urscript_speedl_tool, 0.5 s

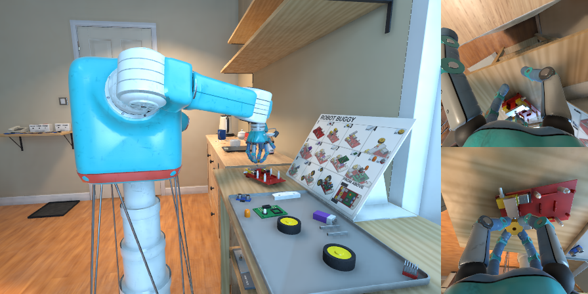R 152 223 942, 0 100 0, -47 0 -88, 18, tips 0 -16 122, 16 0 122, 0 15 122, -15 0 122. L 188 200 1114, 0 100 0, 85 0 53, 33, tips 0 23 123, 95 0 109, 0 -23 123, -100 0 105. Base. Camera 1111, 0 17 98, 100 1 0

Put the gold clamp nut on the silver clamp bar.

speedl(in_tool([0.001, -0.002, 0.012, 0.00, 0.00, 0.00]), a=5) # right
rq_move(248) # right
set_thumb([0.000, 0.000, 0.000]) # right
set_index([0.000, 0.000, 0.000]) # right
set_middle([0.000, 0.000, 0.000]) # right
set_ring([0.000, 0.000, 0.000]) # right
speedl(in_tool([0.000, 0.000, 0.000, 0.00, 0.00, 0.00]), a=5) # left
rq_move(189) # left
set_thumb([0.000, 0.000, 0.000]) # left
set_index([0.000, 0.000, 0.000]) # left
set_middle([0.000, 0.000, 0.000]) # left
set_ring([0.000, 0.000, 0.000]) # left
set_base([0.000, 0.000, 0.000])
